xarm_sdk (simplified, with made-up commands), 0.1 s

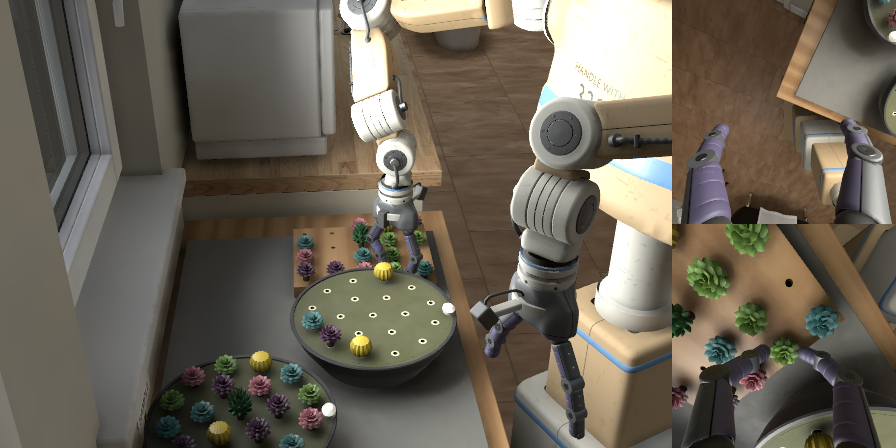R 250 -344 57, 1 0 -100, -34 94 0, 32, tips 0 -24 146, 0 24 146. L 419 233 299, 0 0 -100, 0 -100 0, 126, tips 0 75 146, 0 -74 147. Base. Camera 956 805 982, -39 -76 -53, -88 47 -2
right.set_servo_cartesian([249.8, -344.3, 57.5, 179.9, 0.5, -160.1])
right.set_gripper_position(214)
right.move_thumb(0.0, -24.3, 145.6)
right.move_index(0.0, 24.1, 146.4)
left.set_servo_cartesian([419.0, 232.6, 299.4, 180.0, 0.1, 0.0])
left.set_gripper_position(850)
left.move_thumb(0.0, 74.6, 146.0)
left.move_index(0.0, -74.1, 146.5)
base.move(0.0, 0.0, 0.0)

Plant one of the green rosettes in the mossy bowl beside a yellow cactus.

right.set_gripper_position(97)
right.move_thumb(0.0, -16.2, 143.7)
right.move_index(0.0, 10.6, 142.5)
left.set_servo_cartesian([418.9, 232.5, 299.5, 180.0, 0.1, 0.0])
base.move(0.1, 0.2, 0.0)
